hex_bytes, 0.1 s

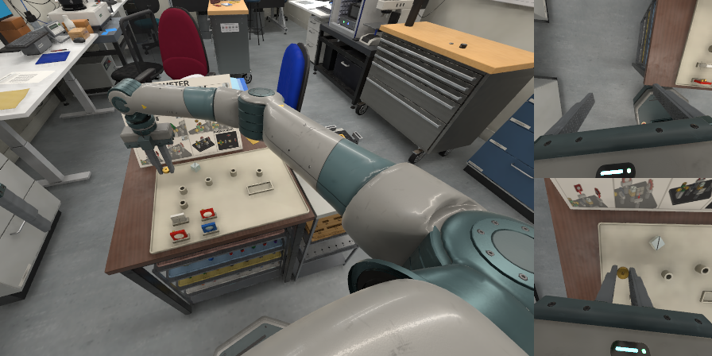R -344 510 502, 0 100 1, 99 0 16, 25. L -539 401 191, 0 100 0, 87 0 50, 128. Camera 1338, 0 74 67, 100 0 0

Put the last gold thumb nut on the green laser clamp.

80D9027C18047FD7D7FF48008047FE800800800000
